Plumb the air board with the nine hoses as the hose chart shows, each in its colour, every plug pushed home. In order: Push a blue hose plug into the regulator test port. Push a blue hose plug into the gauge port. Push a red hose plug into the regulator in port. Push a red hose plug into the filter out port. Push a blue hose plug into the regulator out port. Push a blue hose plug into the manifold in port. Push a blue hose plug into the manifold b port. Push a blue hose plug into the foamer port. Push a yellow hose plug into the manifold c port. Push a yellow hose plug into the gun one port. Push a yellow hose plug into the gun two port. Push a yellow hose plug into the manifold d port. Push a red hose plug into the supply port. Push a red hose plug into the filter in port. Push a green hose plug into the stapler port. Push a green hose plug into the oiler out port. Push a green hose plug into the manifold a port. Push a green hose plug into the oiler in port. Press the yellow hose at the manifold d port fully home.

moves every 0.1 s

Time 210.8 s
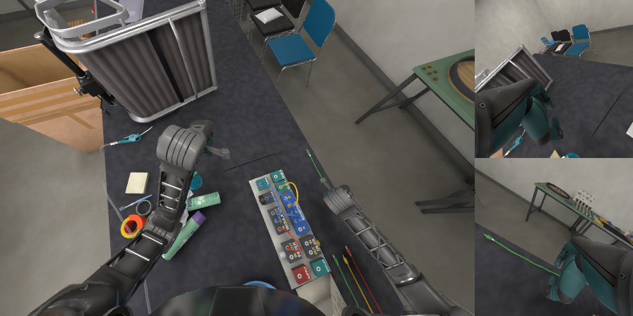C568 R614689279498600506595500531011t518529606i517566608m507543574r489540566e624616189 L478617310500600500500500400011t518472606i518435607m506457575r490459566e441638242 E500569

R521504445494499498500e516463469
R521509445e512463468
R521513444e505466464
R520517443503500501500e496469459
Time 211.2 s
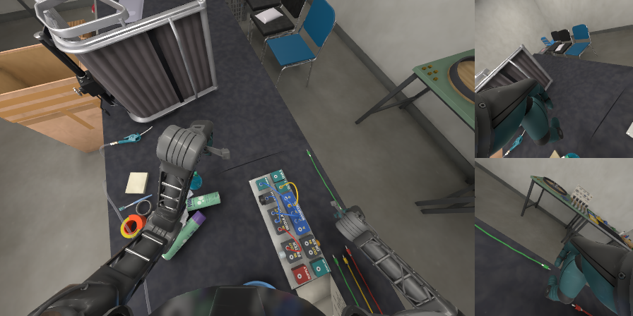C568 R622693256499600502595500532011t518529606i517566608m507543574r489540566e628601176 L478617310500600500500500400011t518472606i518435607m506457575r490459566e441638242 E500569

R517518445506500502500e490472458
R514516455507500502500e483482461
R510513468506500502500e464502455
R508510476506500502500e446516452
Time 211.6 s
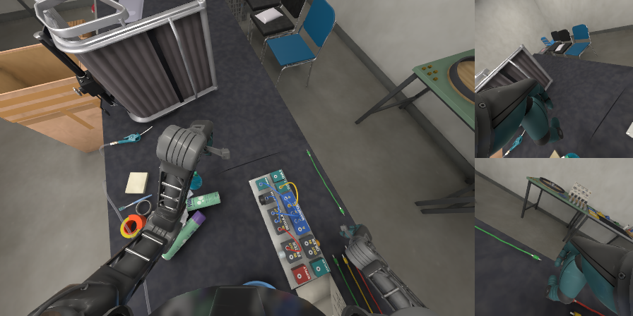C568 R627699240496599511595500532011t518529606i517566608m507543574r489540566e621594158 L478617310500600500500500400011t518472606i518435607m506457575r490459566e441638242 E500569

R507510476505500502500e439519456
R509511473506500502500e439516464
R513517465510500503500e434514468
R515523453513500504500e436510475
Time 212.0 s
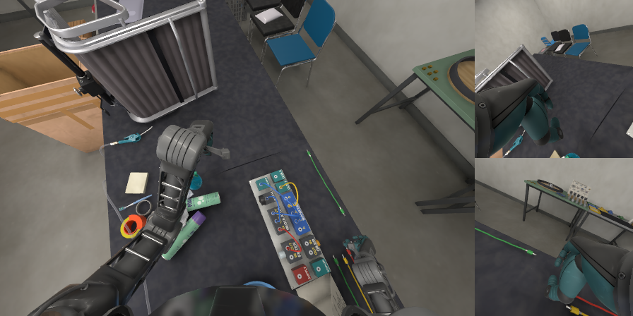C569 R630707227492597522595501532011t518529606i517566608m507543574r489540566e593602141 L477619310500600500499500400011t518472606i518435607m506457575r490459566e439640242 E500569

R516527445514500504500e448508484
R516529445515500504500e462510494
R516531449514500504500
R514532452512500504500
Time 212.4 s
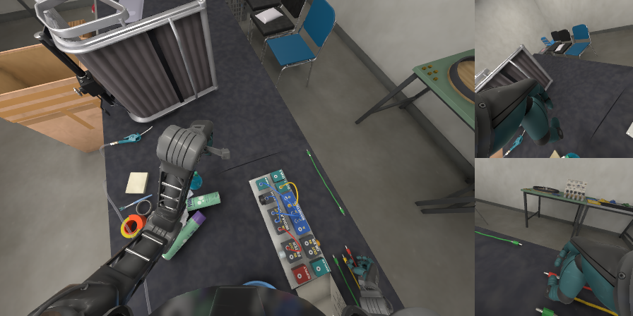C568 R638717207486590540594500533011t518529606i517566608m507543574r489540566e580605139 L478617310500600500500500400011t518472606i518435607m506457575r490459566e441638242 E500569

R511531462509500503500
R509528471506500502500
R506523482
R504518490501501500500
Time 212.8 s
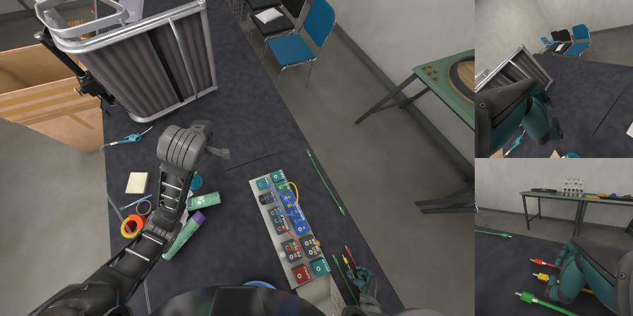C568 R641727196483587547594500533011t518529606i517566608m507543574r489540566e578614145 L478617310500600500500500400011t518472606i518435607m506457575r490459566e441638242 E500569

R501511497
hold
hold
hold
hold
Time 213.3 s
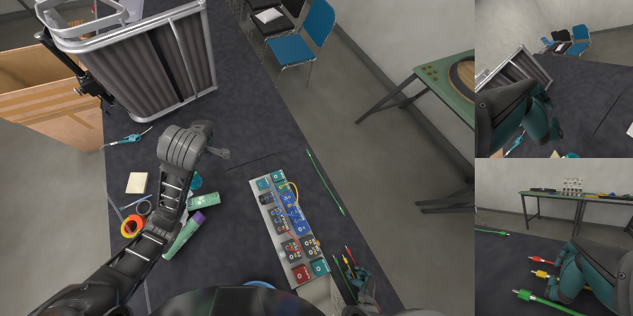C568 R641729196484587547595500532011t518529606i517566608m507543574r489540566e578616147 L478617310500600500500500400011t518472606i518435607m506457575r490459566e441638242 E500569

R499503505
R498507510500499500500
R498511515
R499514516
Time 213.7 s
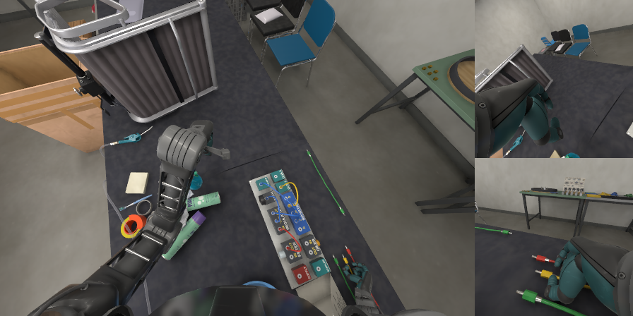C568 R641732199484587547594500533011t518529606i517566608m507543574r489540566e578619149 L478617310500600500500500400011t518472606i518435607m506457575r490459566e441638242 E500569

R499514513
R499513510
R499510505
R500508502
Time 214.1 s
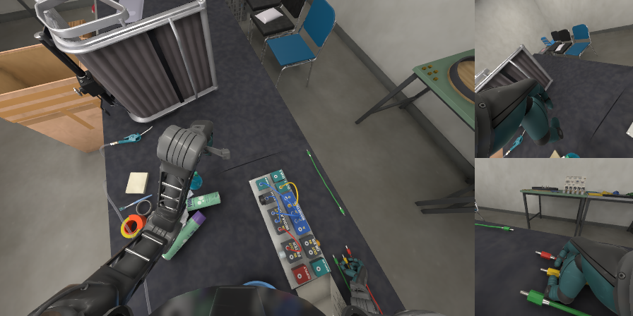C568 R640737203484587547594500533011t518529606i517566608m507543574r489540566e579623154 L478617310500600500500500400011t518472606i518435607m506457575r490459566e441638242 E500569

hold
Rt500499501r501500500
hold
Ri500501501r501501500
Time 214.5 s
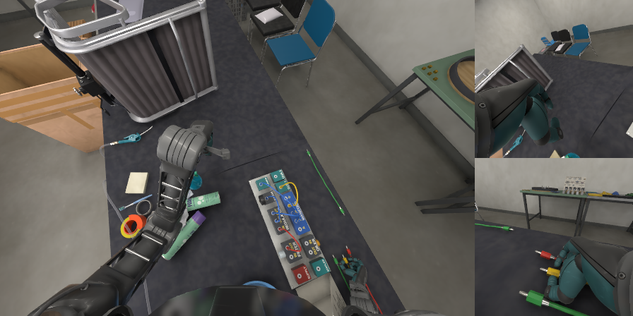C568 R641738204484587547594499533011t518528607i518565607m507543574r490540566e578624154 L478617310500600500500500400011t518472606i518435607m506457575r490459566e441638242 E500569

hold
hold
R498502501
Ri499501501r499500500
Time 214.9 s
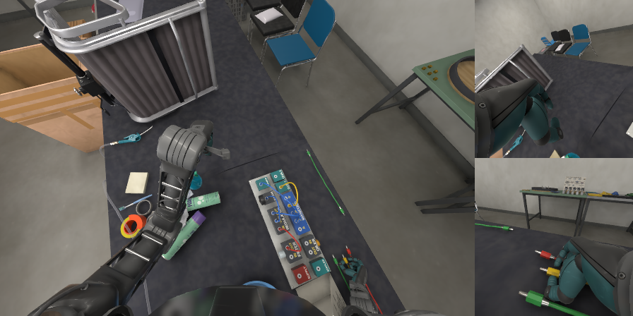C568 R641738203484587547594499533011t518528607i518565607m507543574r491541566e578624154 L478617310500600500500500400011t518472606i518435607m506457575r490459566e441638242 E500569

hold
hold
R499499500t500503500i500499501
R498497500t500503499i500498500
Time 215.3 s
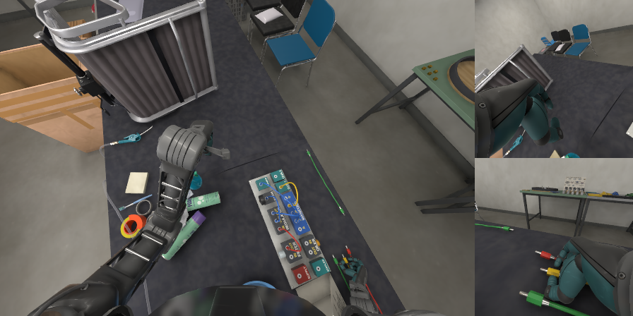C568 R640737203484587547594499533010t518529607i517565608m507543574r490541566e578624154 L478617310500600500500500400011t518472606i518435607m506457575r490459566e441638242 E500569

R498499500t500509497i501492497m500500498r500500498
R498503501t500502498i501496498m499500500r500499500
R498505501t501507497i502492496m500500498r500500498
R499504501t500497501i500500501m500500501r500500501
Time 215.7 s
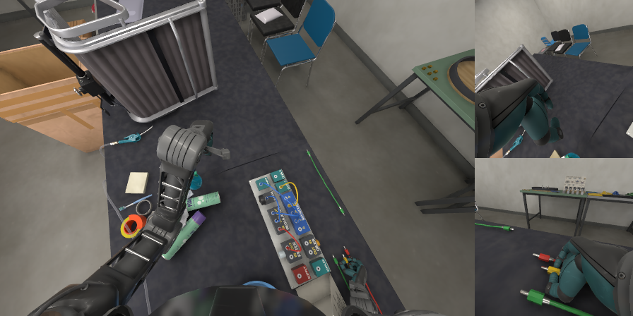C568 R640737203484587547594500533003t518534604i519560605m506543573r490540564e578624154 L478617310500600500500500400011t518472606i518435607m506457575r490459566e441638242 E500569

R498504501t500501500i500497500m500500499r500500499
Rt500505498i501493498m500500497r500500497
Ri501494498
Rt500504499i500495499m500500497r500500497
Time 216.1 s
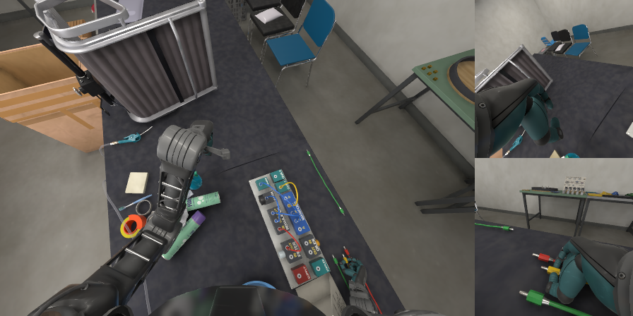C568 R640738203484587547594499533002t518534605i519559606m506543570r490540562e578624154 L478617310500600500500500400011t518472606i518435607m506457575r490459566e441638242 E500569

R497502501t500502500i500497500m500500497r500500497
R499501501t500501500i500498500m500500497
R500500500i500498500r500501498
R500502501i500498500m500501499r500501500
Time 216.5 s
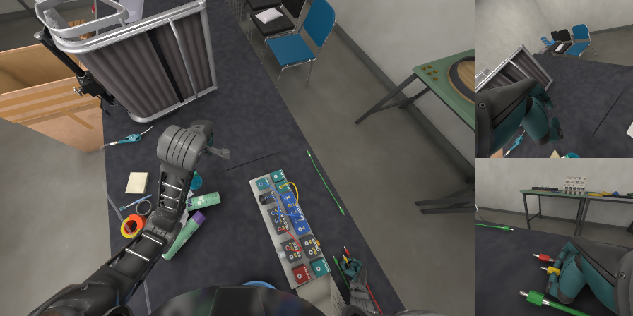C568 R641737204484587547594499533002t518534606i518559607m506543567r490541559e578624154 L478617310500600500500500400011t518472606i518435607m506457575r490459566e441638242 E500569

R500505501t499500500i500499500m500501501r500501501
R499506502m500500502r500500502
Ri500500501m500500503r500500503
Rm500500503r500499503
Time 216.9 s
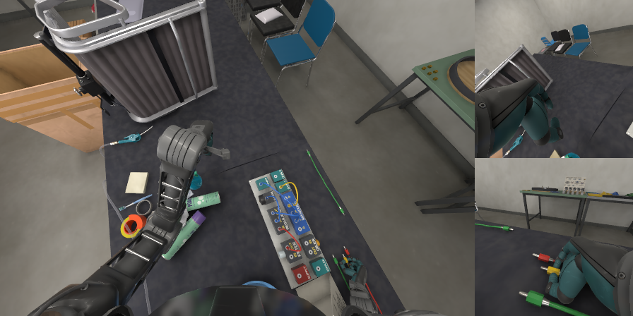C568 R641738204484587547594499533003t518533606i519559606m506544569r490541561e578624155 L478617310500600500500500400011t518472606i518435607m506457575r490459566e441638242 E500569

Rm500500503
R499505502
Rt499500500m500500502r500500502
Rt500501500i500499501
R499503501t500507497i501494498m500501500r500500501
R499501501t501514494i502489495m500500497r500501498
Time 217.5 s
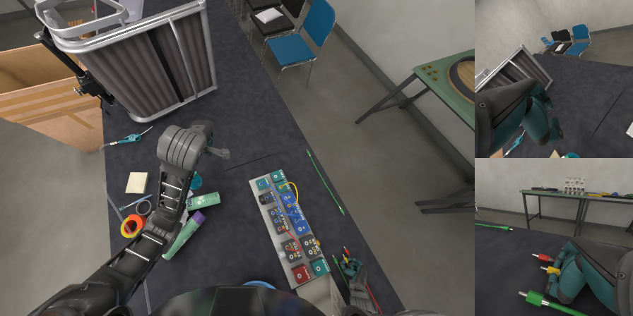C568 R641738204485587547595499533002t518533606i519558606m506544571r490540563e578624155 L478617310500600500500500400011t518472606i518435607m506457575r490459566e441638242 E500569

Rt502518490i503485491r500500497
R499502502500499501500i503484491m500500497
R499502502t502518490m500500497r500500497
Rt501518490m500500497
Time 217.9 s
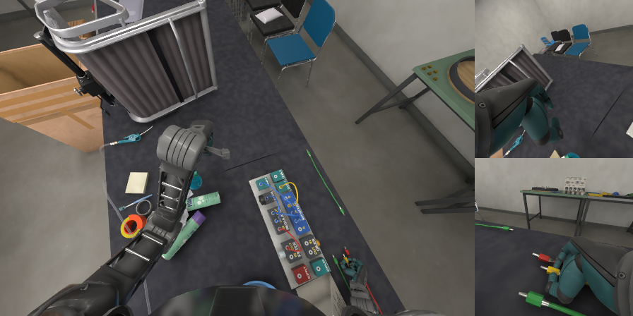C568 R641737204484587547594499533002t519534606i518558607m506544567r490541560e579624154 L478617310500600500500500400011t518472606i518435607m506457575r490459566e441638242 E500569

Rm500500497r500501497
Rm500500497
R499499501
R499495502m500501498r500501498
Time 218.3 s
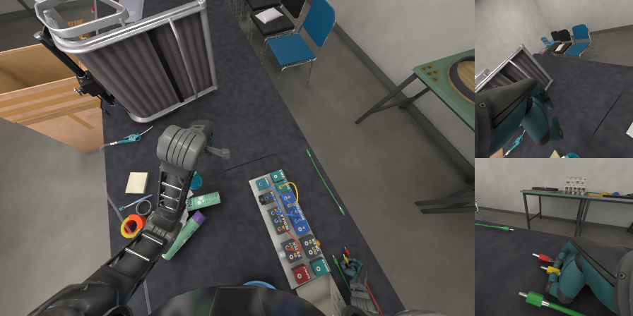C568 R641737204484587547594499533002t519534606i518558607m507544564r490541557e579623154 L478617310500600500500500400011t518472606i518435607m506457575r490459566e441638242 E500569

R499487502
R500481501
R500479499
R500483499
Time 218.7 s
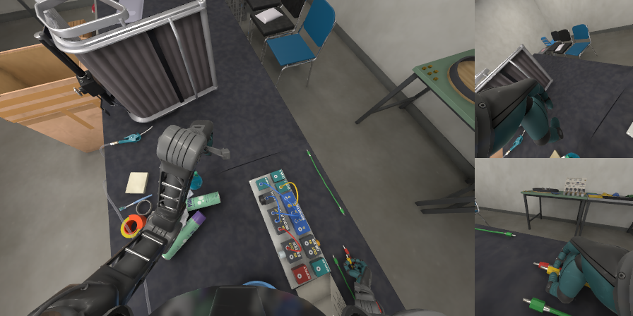C568 R641731204484587547594500533002t519534606i518558608m506545563r490542556e579618149 L478617310500600500500500400011t518472606i518435607m506457575r490459566e441638242 E500569

R500490500
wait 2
R500500500
R500499501
R499498507
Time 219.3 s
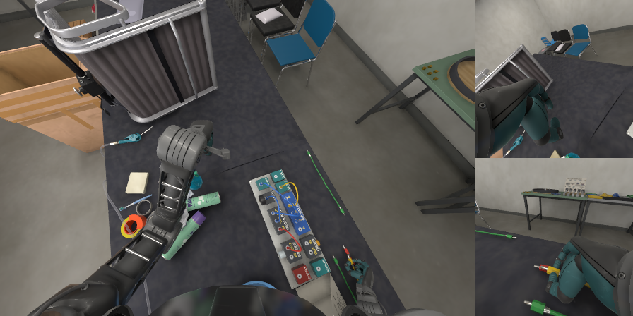C568 R641728204483587547594500533002t519534606i518558608m506545563r490542556e579616147 L478617310500600500500500400011t518472606i518435607m506457575r490459566e441638242 E500569

R497496515498499500500
R495494528495498498500
R493493538491496496500
R490492549487495495500
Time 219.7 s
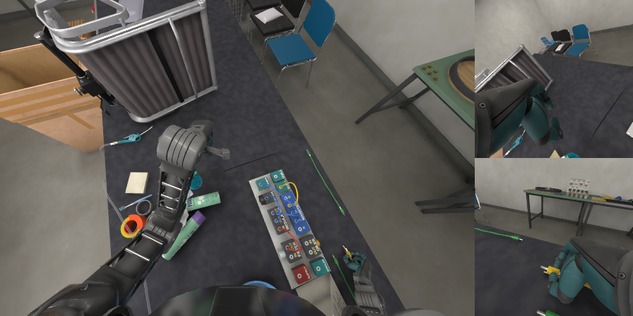C568 R639726214484590541593500536002t519534606i518558608m506545563r490542556e581615147 L478617310500600500500500400011t518472606i518435607m506457575r490459566e441638242 E500569

R489492556483495493500e533497509
R486491561481494492500e539502518
R483491562481494491500e539508527
R480492561480494491500
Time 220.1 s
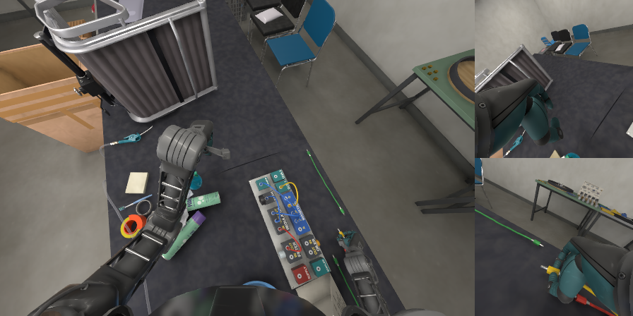C568 R633723237492598516590500543002t518535606i518558607m506545563r490542556e595616153 L478617310500600500500500400011t518472606i518435607m506457575r490459566e441638242 E500569

R481493559479494489500
R481494558478494489500
R481496557478495488500e508533559
R482496556479494488500
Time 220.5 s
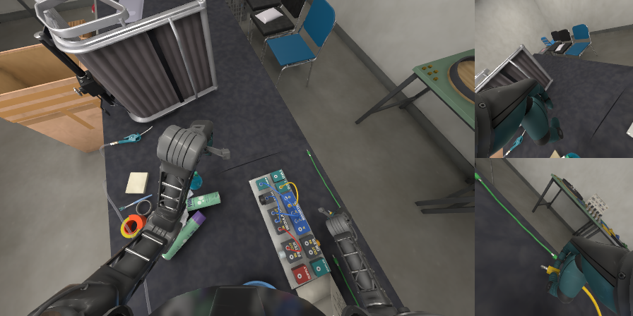C568 R626721259508599487586500551002t518535606i518558607m506545563r490542556e601627173 L478617310500600500500500400011t518472606i518435607m506457575r490459566e441638242 E500569

R483494556479494487500
R481493556480494488500
R478493558481493488500
R475493558483492488500
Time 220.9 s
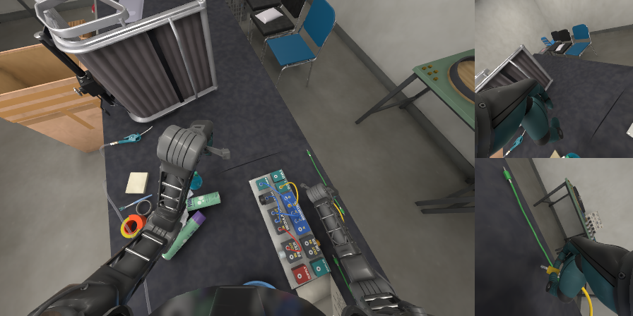C568 R619718281527588462581500558002t518535606i518558607m506545563r490542556e597638201 L478617310500600500500500400011t518472606i518435607m506457575r490459566e441638242 E500569

R473493558485492488500
R470494557488491490500
R467493555490490491500
R463492552492489492500
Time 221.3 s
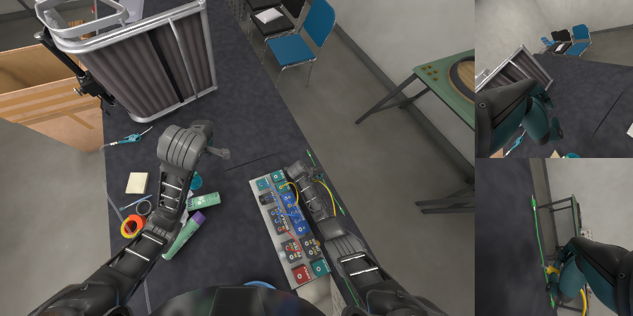C568 R608715304545575451573500568002t518535606i518558607m506545563r490542556e585640229 L478617310500600500500500400011t518472606i518435607m506457575r490459566e441638242 E500569

R458492550494489493500
R453492545494487494500
R449492537494485493500
R446494521493483490500
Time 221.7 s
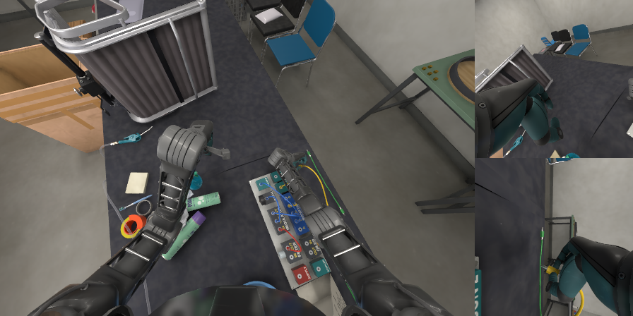C568 R590711323561565454560500580002t519535606i518558607m506545563r490542556e569635248 L478617310500600500500500400011t518472606i518435607m506457575r490459566e441638242 E500569

R444497504492483487500
R446502483495483491500
R452506470498484496500
R465510463499487499500
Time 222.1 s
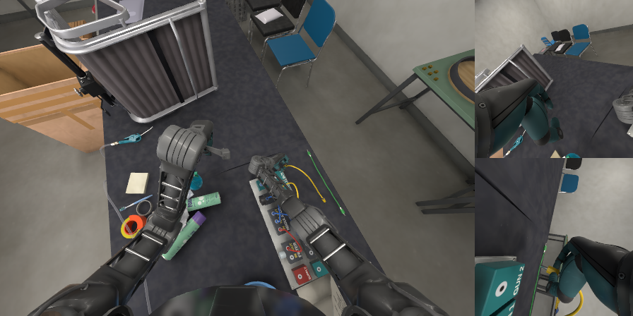C569 R569714317578553467540500592002t519535606i518558608m506545563r490542556e560641241 L478621308500600500500500400011t518472606i518435607m506457575r490459566e441642240 E500569

R475511469500490500500e507512473
R484512480500494500500e503506485
R491512488500497500500
R496508495
